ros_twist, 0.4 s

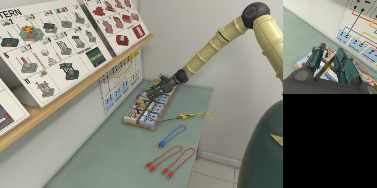R 853 -91 996, 48 75 -46, 84 -54 0, 36. Base. Camera 14 616 1647, 69 -52 -51, -63 -77 -6

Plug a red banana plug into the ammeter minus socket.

twist: {linear: {x: -0.025, y: 0.036, z: -0.007}, angular: {x: -0.10, y: -0.07, z: 0.16}}
gripper: {position: 0.037}
cmd_vel: {linear: {x: 0.000, y: 0.000}, angular: {z: 0.000}}
